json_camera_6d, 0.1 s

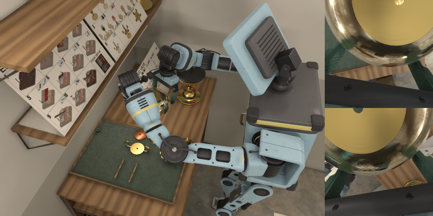R 6 -62 1236, -10 75 66, -70 -52 48, 110. L -100 16 1165, 12 58 80, 71 51 -48, 110. Base. Camera 1274, -1 -67 -74
{"right": {"position": [0.006, -0.062, 1.236], "rotation": [-0.703, 0.414, -0.578, -0.704, -0.522, 0.482], "gripper": 0.110}, "left": {"position": [-0.100, 0.016, 1.165], "rotation": [0.694, -0.629, 0.351, 0.710, 0.515, -0.480], "gripper": 0.110}, "base": [0.000, 0.000, 0.000]}

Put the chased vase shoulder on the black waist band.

{"right": {"position": [0.002, -0.060, 1.232], "rotation": [-0.705, 0.395, -0.589, -0.699, -0.526, 0.484], "gripper": 0.110}, "left": {"position": [-0.094, 0.011, 1.168], "rotation": [0.702, -0.632, 0.327, 0.699, 0.526, -0.485], "gripper": 0.109}, "base": [0.001, -0.002, -0.020]}
